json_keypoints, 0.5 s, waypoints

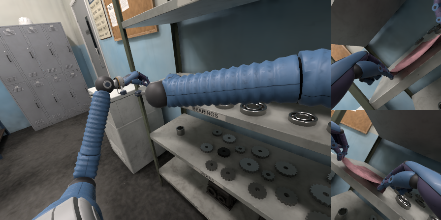R 565 575 1017, 51 49 -70, 73 19 66, 0, tips 16 35 144, 15 48 143, 6 36 75, -9 36 58. L 560 783 1015, 70 0 -71, -71 0 -70, 0, tips 16 -41 143, 15 -51 141, 7 -37 70, -9 -35 58. Camera 147 81 1254, 52 73 -44, 75 -64 -16
{"right": {"points": [503.1, 515.9, 1102.0, 557.4, 572.7, 1010.8, 572.0, 576.5, 1024.0], "thumb": [16.4, 34.9, 143.9], "index": [14.7, 48.2, 142.8], "middle": [6.3, 36.2, 75.1], "ring": [-8.7, 35.6, 57.8]}, "left": {"points": [475.1, 783.6, 1099.9, 552.5, 783.5, 1007.6, 566.7, 783.5, 1021.6], "thumb": [16.3, -40.7, 143.0], "index": [14.9, -50.7, 140.8], "middle": [6.6, -36.8, 69.9], "ring": [-8.9, -35.5, 57.7]}}

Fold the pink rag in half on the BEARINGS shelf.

{"right": {"points": [572.9, 521.7, 1136.8, 603.0, 576.5, 1033.8, 621.0, 580.3, 1043.2], "thumb": [18.0, 67.1, 137.7], "index": [20.9, 18.4, 126.0], "middle": [7.2, 36.3, 70.4], "ring": [-8.7, 35.7, 57.8]}, "left": {"points": [557.8, 788.8, 1146.1, 598.1, 788.5, 1032.6, 616.4, 788.4, 1040.9], "thumb": [18.0, -69.7, 136.2], "index": [19.6, -24.7, 127.4], "middle": [7.2, -37.0, 66.7], "ring": [-8.9, -35.5, 57.6]}}
